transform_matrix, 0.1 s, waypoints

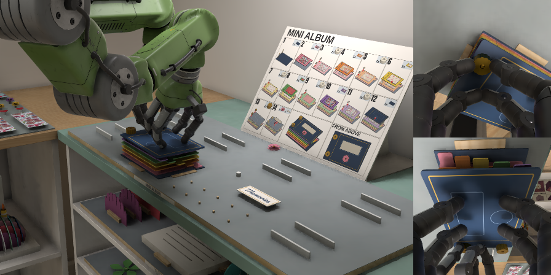R 400 62 884, 1 37 -93, -100 2 0, 37, tips 19 -26 146, 18 26 147, -18 26 147, -18 -26 147. L 421 164 878, -7 -3 -100, 46 -89 0, 14, tips 18 14 146, 18 -15 145, -18 -5 142, -18 5 142. Base. Camera -225 -936 1277, 55 77 -32, 81 -58 1
right matrix: -0.017 -1.000 0.005 0.400 -0.930 0.017 0.368 0.062 -0.368 0.001 -0.930 0.884; gripper: 0.037; thumb: 0.019 -0.026 0.146; index: 0.018 0.026 0.147; middle: -0.018 0.026 0.147; ring: -0.018 -0.026 0.147
left matrix: 0.883 0.464 -0.068 0.421 0.463 -0.886 -0.033 0.164 -0.076 -0.003 -0.997 0.878; gripper: 0.014; thumb: 0.018 0.014 0.146; index: 0.018 -0.015 0.145; middle: -0.018 -0.005 0.142; ring: -0.018 0.005 0.142
base: 0.000 0.000 0.000

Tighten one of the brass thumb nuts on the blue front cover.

right matrix: -0.017 -1.000 0.008 0.399 -0.930 0.019 0.368 0.062 -0.368 -0.001 -0.930 0.881; gripper: 0.039; index: 0.018 0.028 0.148
left matrix: 0.988 -0.134 -0.072 0.419 -0.134 -0.991 0.006 0.174 -0.072 0.004 -0.997 0.879; gripper: 0.001; thumb: 0.018 -0.013 0.131; index: 0.018 0.022 0.123; middle: -0.018 0.021 0.124; ring: -0.018 -0.021 0.124
